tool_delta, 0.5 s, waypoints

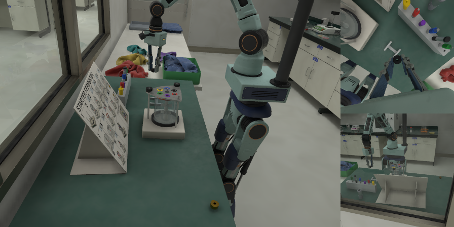R -52 447 1237, -1 100 0, -85 -1 53, 26. Base. Camera 642, 4 50 87, 100 -8 0

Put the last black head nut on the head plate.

R601368459501500432474
